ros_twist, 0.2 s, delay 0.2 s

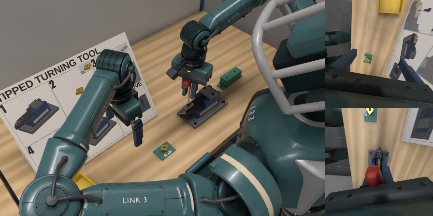R 364 -13 138, 0 0 -100, 95 30 0, 17. L 365 237 176, 0 0 -100, 100 -1 0, 110. Base. Camera -57 495 785, 49 -46 -74, -68 -73 1

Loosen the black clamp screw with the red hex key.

right_twist: {linear: {x: 0.000, y: 0.001, z: -0.017}, angular: {x: 0.00, y: 0.00, z: 0.08}}
right_gripper: {position: 0.000}
left_twist: {linear: {x: 0.000, y: 0.000, z: 0.000}, angular: {x: 0.00, y: 0.00, z: 0.00}}
left_gripper: {position: 0.110}
cmd_vel: {linear: {x: 0.000, y: 0.000}, angular: {z: 0.00}}
